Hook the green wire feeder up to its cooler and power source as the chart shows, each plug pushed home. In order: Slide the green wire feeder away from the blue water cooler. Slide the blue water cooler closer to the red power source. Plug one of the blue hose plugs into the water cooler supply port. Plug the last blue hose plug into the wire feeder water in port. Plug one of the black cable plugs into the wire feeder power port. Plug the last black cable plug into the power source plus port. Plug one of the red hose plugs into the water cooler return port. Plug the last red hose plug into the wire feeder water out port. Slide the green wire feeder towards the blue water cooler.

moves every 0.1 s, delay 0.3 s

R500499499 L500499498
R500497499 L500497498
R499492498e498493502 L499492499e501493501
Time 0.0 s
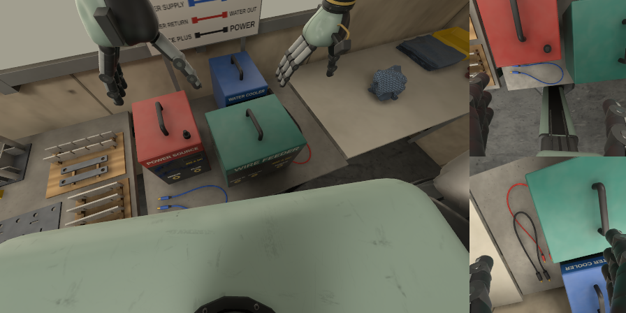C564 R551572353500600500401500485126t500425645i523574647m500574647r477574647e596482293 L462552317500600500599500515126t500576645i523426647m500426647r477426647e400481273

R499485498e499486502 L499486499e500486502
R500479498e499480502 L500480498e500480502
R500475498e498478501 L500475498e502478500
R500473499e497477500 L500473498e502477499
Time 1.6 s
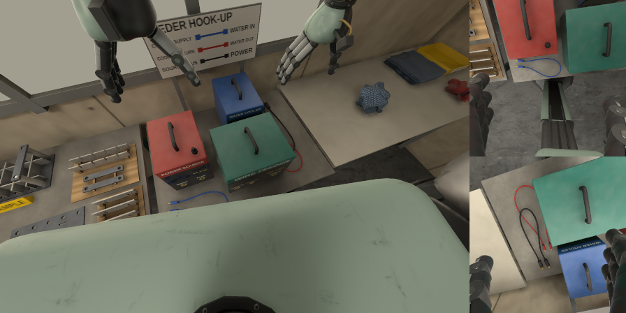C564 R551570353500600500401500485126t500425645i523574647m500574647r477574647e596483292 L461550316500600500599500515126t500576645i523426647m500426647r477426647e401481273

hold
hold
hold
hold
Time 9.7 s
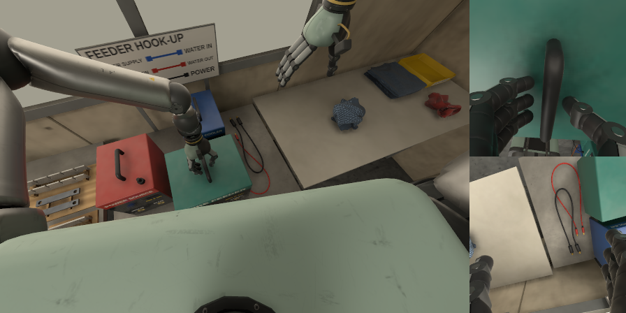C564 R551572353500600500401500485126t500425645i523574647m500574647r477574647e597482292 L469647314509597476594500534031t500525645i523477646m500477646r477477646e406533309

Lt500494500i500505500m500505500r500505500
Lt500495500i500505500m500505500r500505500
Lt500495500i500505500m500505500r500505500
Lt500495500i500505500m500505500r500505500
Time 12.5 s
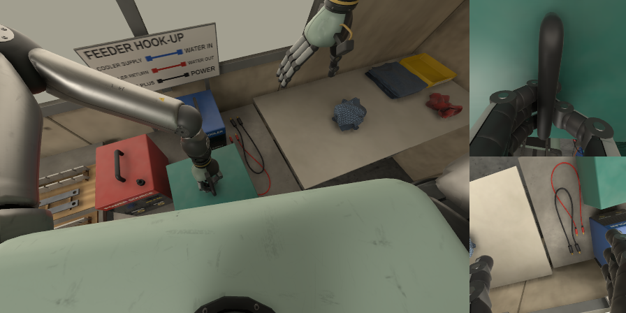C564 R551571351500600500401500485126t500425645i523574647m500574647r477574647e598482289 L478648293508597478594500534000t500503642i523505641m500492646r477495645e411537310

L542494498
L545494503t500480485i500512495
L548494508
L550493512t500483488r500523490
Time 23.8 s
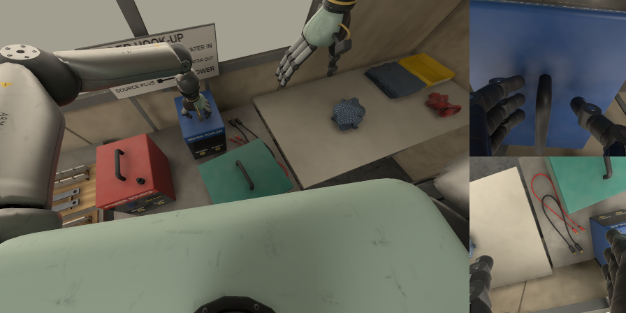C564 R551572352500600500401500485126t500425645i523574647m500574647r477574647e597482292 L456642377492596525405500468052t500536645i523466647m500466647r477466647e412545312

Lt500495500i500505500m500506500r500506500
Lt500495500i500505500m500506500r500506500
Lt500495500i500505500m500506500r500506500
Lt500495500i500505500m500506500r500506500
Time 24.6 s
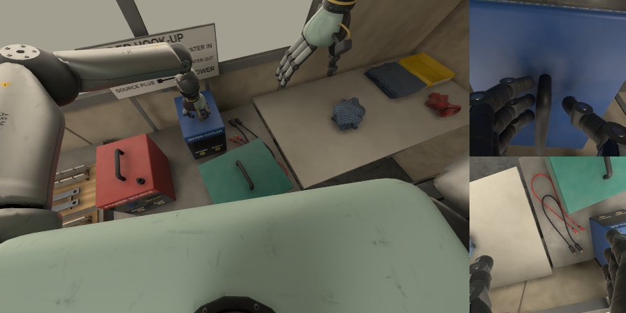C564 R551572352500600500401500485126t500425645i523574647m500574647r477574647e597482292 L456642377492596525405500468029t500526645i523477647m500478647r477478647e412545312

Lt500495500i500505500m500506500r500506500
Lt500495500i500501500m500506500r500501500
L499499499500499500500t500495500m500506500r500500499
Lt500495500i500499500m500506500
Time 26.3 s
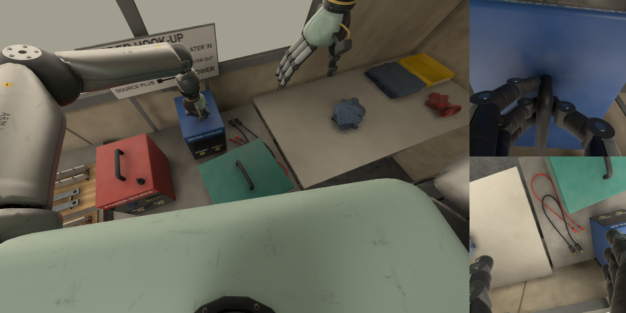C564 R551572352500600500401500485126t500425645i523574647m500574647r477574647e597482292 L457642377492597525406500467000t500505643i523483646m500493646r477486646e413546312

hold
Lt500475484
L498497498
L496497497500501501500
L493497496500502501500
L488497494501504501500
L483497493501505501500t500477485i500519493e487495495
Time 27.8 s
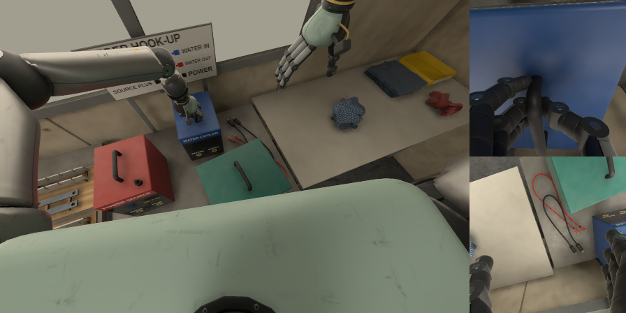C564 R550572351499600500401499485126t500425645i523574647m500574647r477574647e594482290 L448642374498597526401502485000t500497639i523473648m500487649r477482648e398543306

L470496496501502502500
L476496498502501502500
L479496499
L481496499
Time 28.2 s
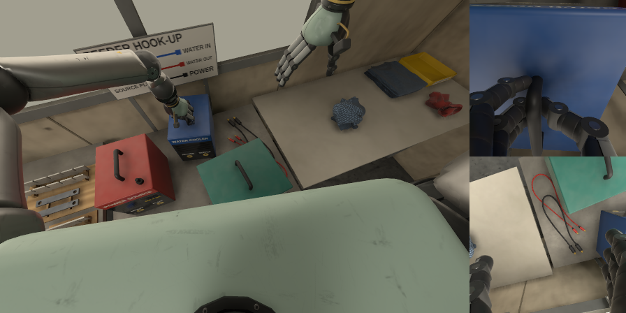C564 R550571352499600500401500485126t500425645i523574647m500574647r477574647e594482292 L440642371500597525400502495000t500496639i523473648m500487649r477481648e392543303

hold
hold
L482496500502500501500
L480496500502501501500
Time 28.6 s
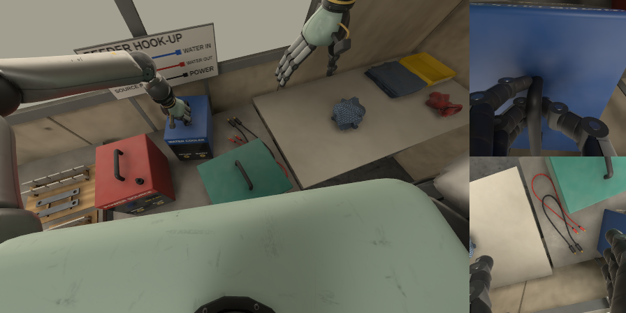C564 R550572352499600500401499485126t500425645i523574647m500574647r477574647e594482292 L437642371501597525400501498000t500496639i523474648m500487649r477481648e390542302

L477496500502502502500
L476496500502502502500
L476496500502502501500
L476496500502501501500
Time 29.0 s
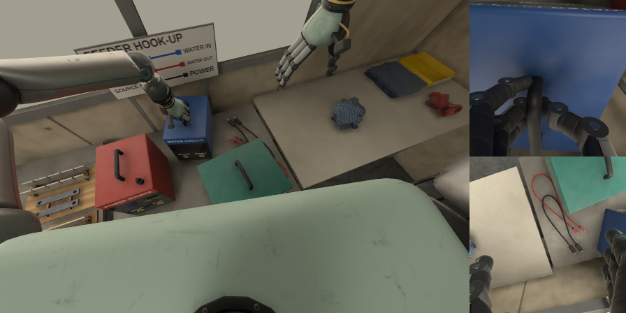C564 R550572352499600500401499485126t500425645i523574647m500574647r477574647e595482292 L437643371502597525400502500000t500496639i523474648m500487649r477481648e390542301

L478496500502500502500
L481496501
L488496504
L494497508502498501500
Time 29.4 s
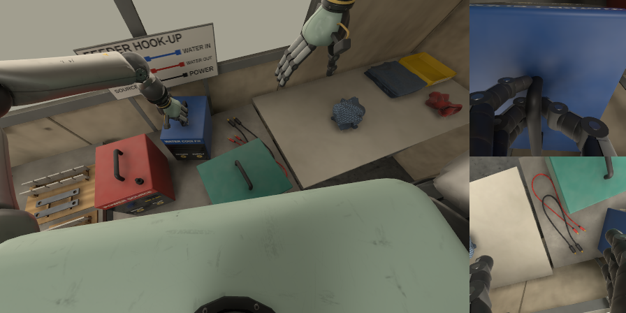C564 R550572352499600500401499485126t500425645i523574647m500574647r477574647e594482292 L434643370503597525400502505000t500496639i523474648m500487649r477481648e387542300

L500497514502497501500
L504496521e518499512
L505496529e521497513
L504496535
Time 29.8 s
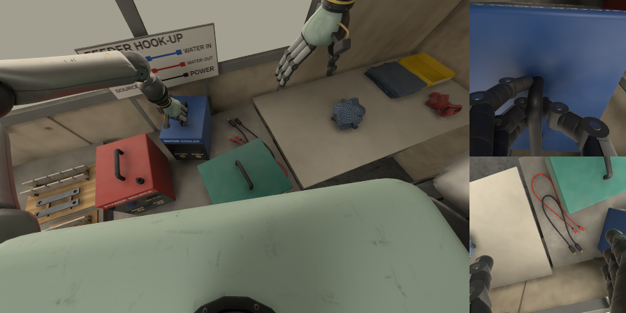C564 R550571353500600500401500485126t500425645i523574647m500574647r477574647e595482293 L435643371502597524400501505000t500497639i523475647m500488649r477483647e389542302

L504495531t500481487i500517495r500516493
L505492524i500505499m500523489
L505491522503500500500
L507491523
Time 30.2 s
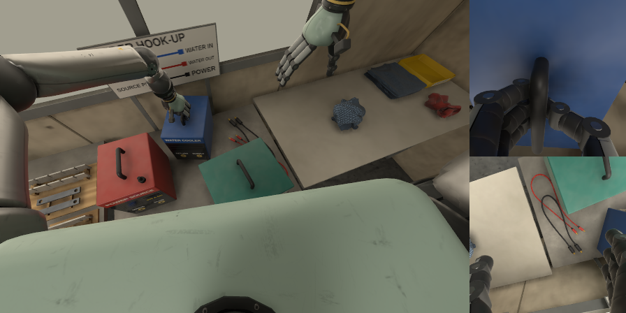C564 R551571353500600500401500485126t500425645i523574647m500574647r477574647e597482293 L437644380501597524400500503000t500498639i523496641m500490648r477489645e399543307

L513491521502502499500t500481487i500502500
L520491519503503499500r500513494
L526491519503502499500
L530491518503502499500
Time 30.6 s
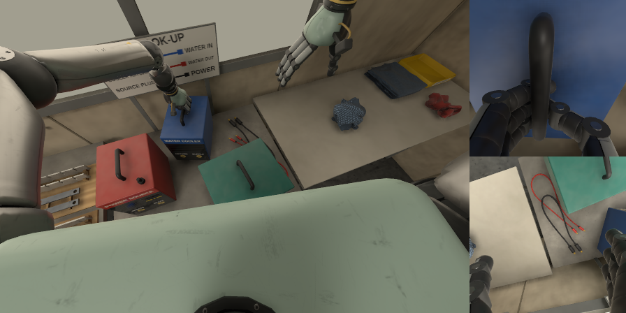C564 R551571352500600500401500485126t500425645i523574647m500574647r477574647e597482292 L438644388500597524400499504000t500498640i523500641m500491648r477491645e406544310

L531490516504502499500t500479486m500522489
L529490511503502499500
hold
L518491502503501499500
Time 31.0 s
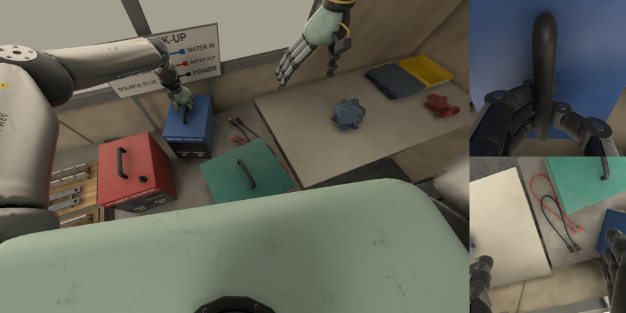C564 R551571353500600500401500485126t500425645i523574647m500574647r477574647e599482294 L442644391501597523400499507000t500500640i523501641m500492648r477494644e413545314

hold
hold
L506491499t500483490m500517492r500508496
L498491498t500494497m500506498r500503499
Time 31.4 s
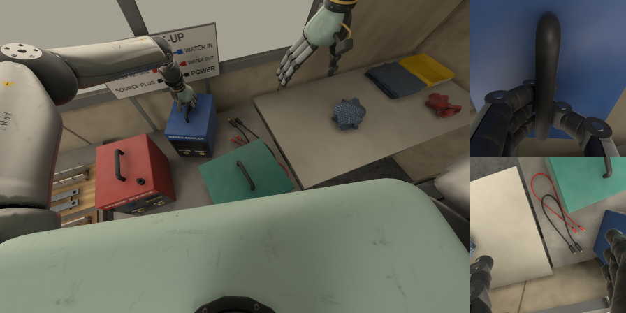C564 R551571352500600500401500485126t500425645i523574647m500574647r477574647e598482291 L444644391501597524400499508000t500500641i523501641m500492648r477494645e413545311

L497491497t500501500m500500499r500501500
L498492497t500502500i500499500m500500499r500501499
Lr500501498
Lt500501499i500499500m500500499
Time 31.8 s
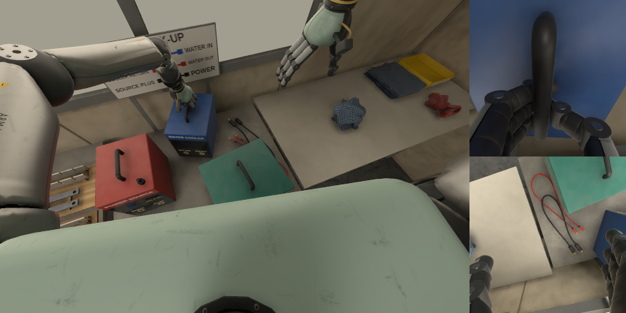C564 R551571352500600500401500485126t500425645i523574647m500574647r477574647e598482291 L443643391502597525400500509000t500500640i523501641m500491649r477491646e411545311

Lt500502499i500498499m500498499r500502497
L499494498t500509501i500491501m500494499r500498498
L499487497t500517503i500482503m500491499r500493498
L499478496t500520503i500476503m500489499r500489498
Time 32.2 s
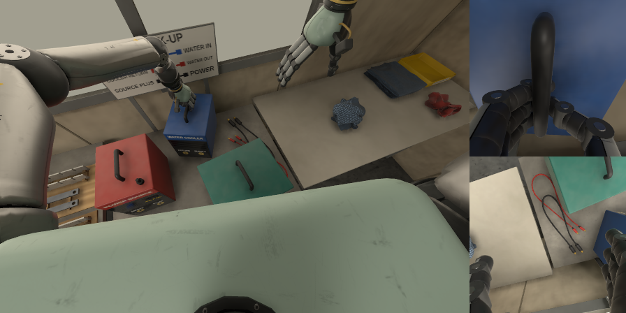C564 R551571352500600500401500485126t500425645i523574647m500574647r477574647e597482291 L442642391502597526400500509000t500503641i523498642m500489648r477486647e409544311

L498467494t500518503i500474502m500488499r500487498
L495461490t500516502i500476500m500488498r500486500e491476494
L489461483501500499500t500514501i500486500m500488499r500488501e480475488
L481462477503501499500t500514500i500493500m500489499r500490501e468476480
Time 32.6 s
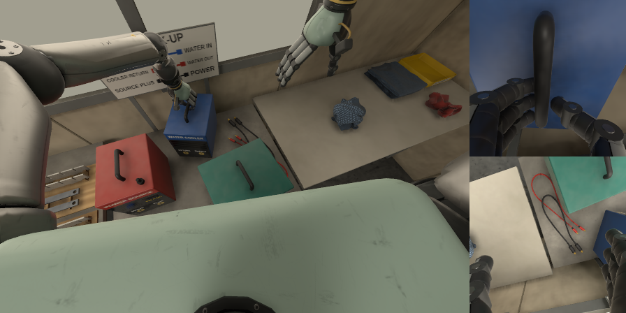C564 R551571352500600500401500485126t500425645i523574647m500574647r477574647e597482291 L443638391502596527400500509019t500515643i523480646m500479648r477478646e408542310

L473472470504501500500t500511500i500500501m500492500e461484474
L466479465505500500500i500502501r500497501
L464487463505501499500r500500501
L462489464505501499500i500502500m500499500r500502500
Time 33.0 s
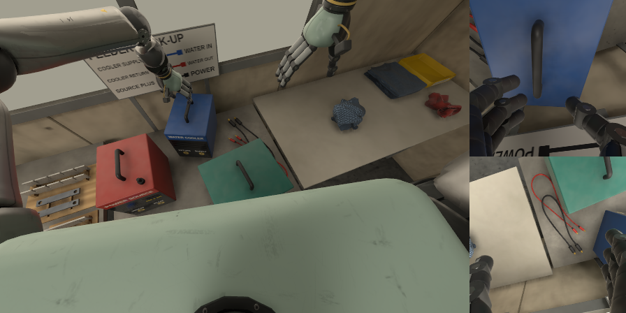C564 R551572352500600500401500485126t500425645i523574647m500574647r477574647e597482292 L438622386503596529400500509048t500532645i523460646m500467646r477464646e398531304

L462490465506501499500r500502500
L463490465506500499500
L463490465506500499500
L465490467505501500500e473506451
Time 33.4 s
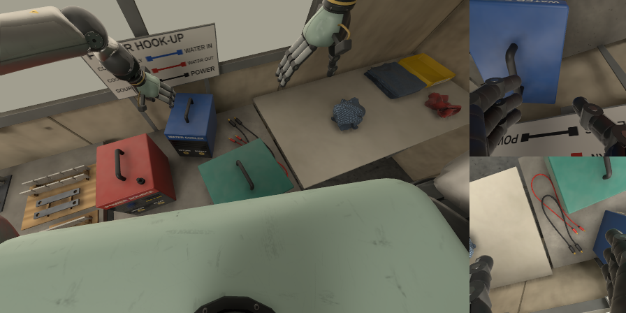C564 R551572352500600500401500485126t500425645i523574647m500574647r477574647e597482292 L423615371504593537401500510059t500539645i523461647m500462646r477461647e377529288

L468492469505501500500e478505452
L474494474504500499500e484508459
L480495480503500499500
L487496486502500500500
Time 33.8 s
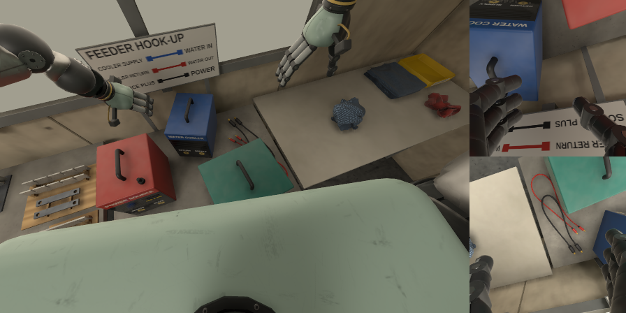C564 R551572353500600500401500485126t500425645i523574647m500574647r477574647e597482293 L407611357505589545401500511059t500539645i523462647m500462646r477462647e362532265

L494497492
hold
hold
hold
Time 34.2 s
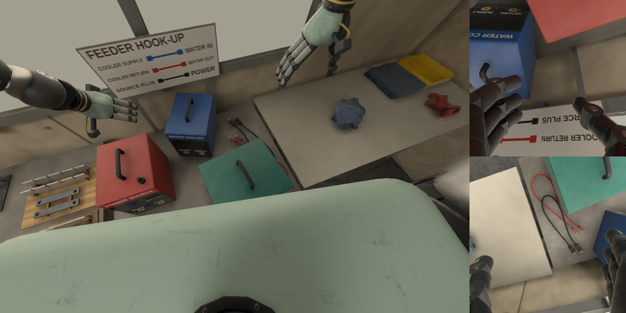C564 R551571353500600500401500485126t500425645i523574647m500574647r477574647e597482293 L398608349506586550401500511059t500539645i523462647m500462646r477462647e357535250

hold
hold
L502498499
hold
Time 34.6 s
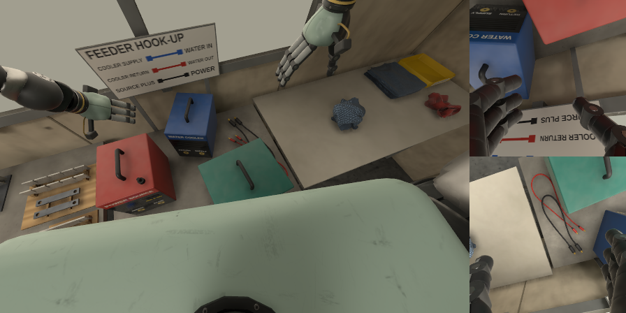C564 R551571353500600500401500485126t500425645i523574647m500574647r477574647e597482293 L397608348506586550401500511059t500539645i523462647m500462646r477462647e356535249

hold
hold
B499502501
B496509503
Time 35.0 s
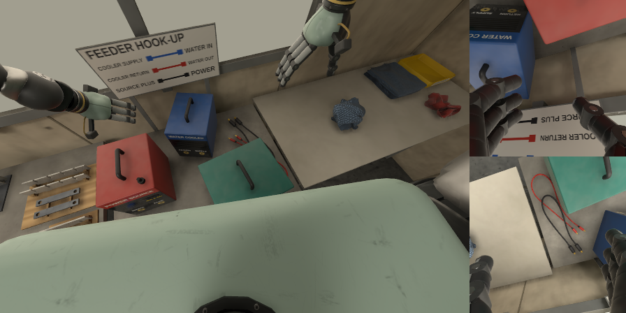C564 R551571353500600500401500485126t500425645i523574647m500574647r477574647e597482293 L398608348506586550401500511059t500539645i523462647m500462646r477462647e356535249

B492518506
B487528510
B482537513
B478545516
B476551518
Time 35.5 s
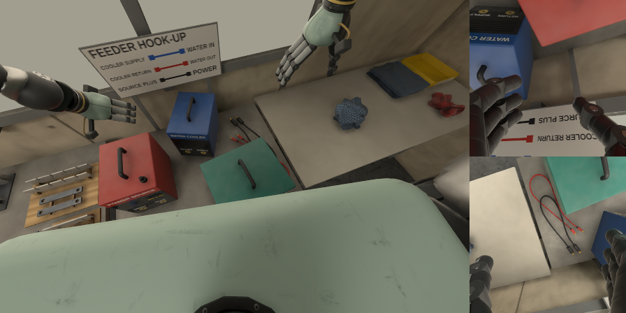C564 R550572352499600500401499485126t500425645i523574647m500574647r477574647e595482291 L397608348505587550401500511059t500539645i523462647m500462646r477462647e354535248

B474555520
B472559521
B471559522
B471561522
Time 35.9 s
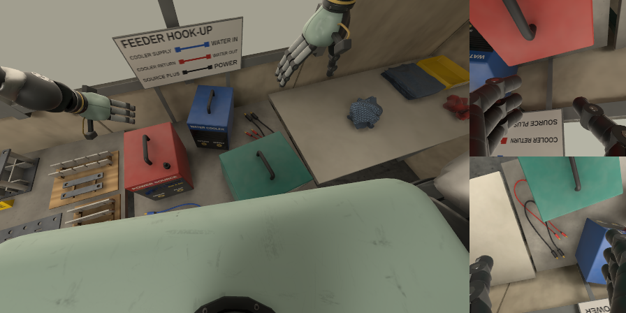C564 R550571352500600500401500485126t500425645i523574647m500574647r477574647e597482292 L397608348506586550401500511059t500539645i523462647m500462646r477462647e356535248

B472559522
B473557521
B475551519
B478546516
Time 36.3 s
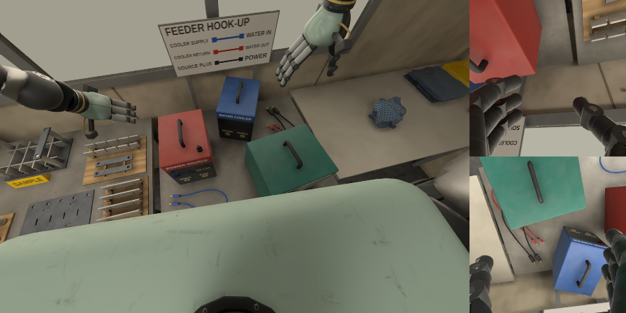C564 R551571353500600500401500485126t500425645i523574647m500574647r477574647e597482292 L398608348506587550401500511059t500539645i523462647m500462646r477462647e356535249

B482539514
B486530511
B490521508
L503499500 B495511504
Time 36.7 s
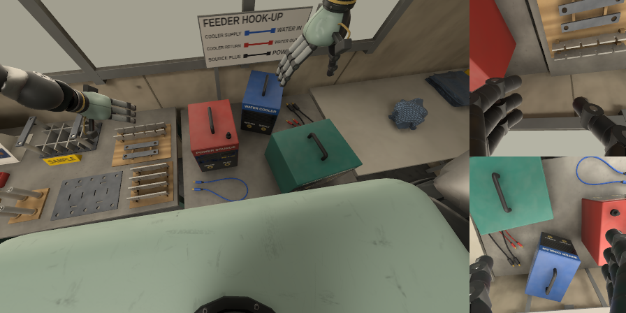C564 R551571353500600500401500485126t500425645i523574647m500574647r477574647e598482293 L398608349506586550401501511059t500539645i523462647m500462646r477462647e358535250

hold
hold
hold
hold
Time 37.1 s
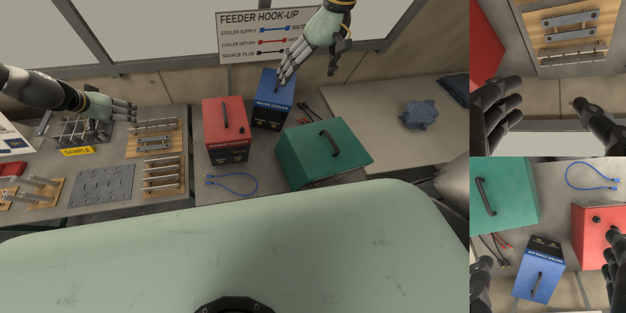C564 R552571353500600500401500485126t500425645i523574647m500574647r477574647e599482294 L398608349506586550401501511059t500539645i523462647m500462646r477462647e358535251

hold
hold
hold
hold
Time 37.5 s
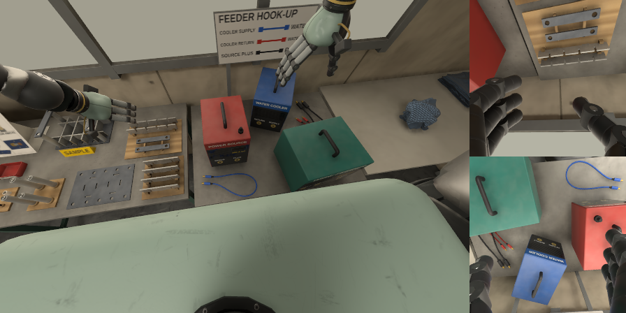C564 R551572353500600500401500485126t500425645i523574647m500574647r477574647e596482292 L397608348506587550401500511059t500539645i523462647m500462646r477462647e355535248

hold
hold
Ri500505498r500505498
Ri500514493r500514493
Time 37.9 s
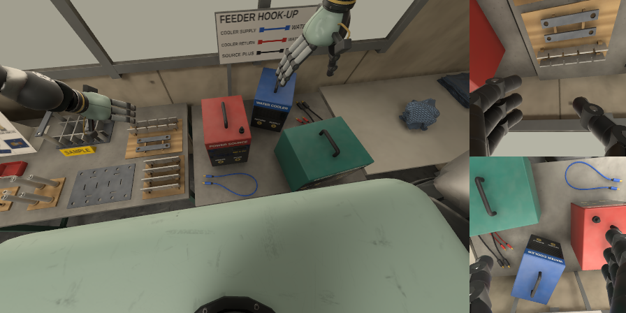C564 R551571353500600500401500485126t500425645i523574647m500574647r477574647e597482293 L398608348506586550401500511059t500539645i523462647m500462646r477462647e357535249

Ri500523487r500523487
hold
Ri500513491r500513491
Ri500510492r500510492
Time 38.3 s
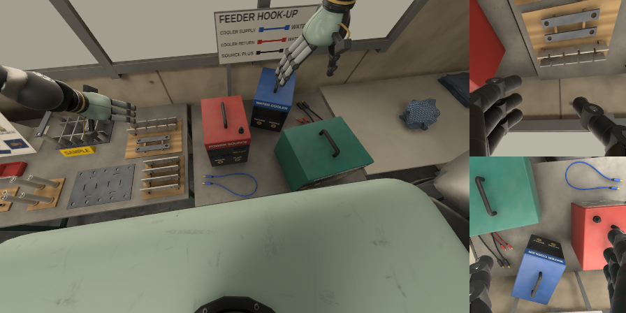C564 R551571353500600500401500485126t500425645i523578645m500574647r477578645e597482293 L397608348506587550401500511059t500539645i523462647m500462646r477462647e356535249

hold
hold
hold
R502499498
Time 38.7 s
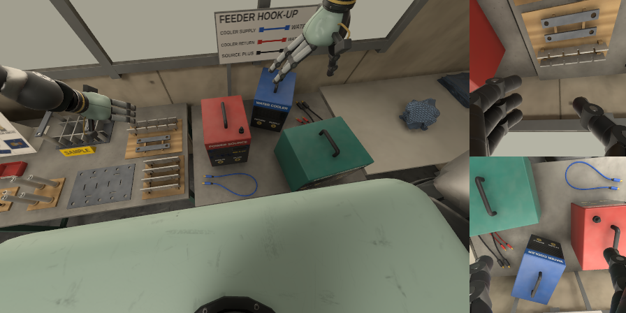C564 R551571353500600500401500485126t500424645i523598633m500574647r477598633e597482293 L397608348506586550401500511059t500539645i523462647m500462646r477462647e356535249

R504499498
R508498498501501501500
R512498497501501502500
R515498496500501503500
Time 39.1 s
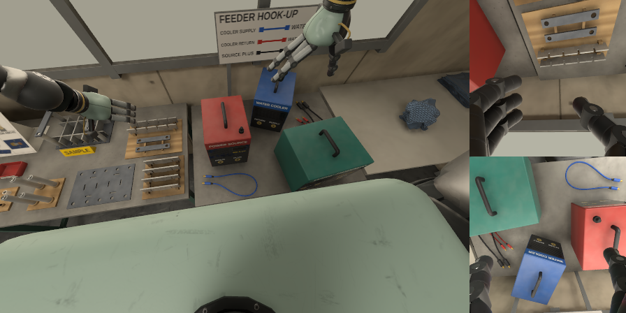C564 R551571353500600500401500485126t500424645i523602629m500574647r477602629e597482293 L397608348506586550401500511059t500539645i523462647m500462646r477462647e356535249

R518498495500501503500
R521498495501501504500e516503487
R522499493501502505500e519505484
R522500491501502506500e522509483
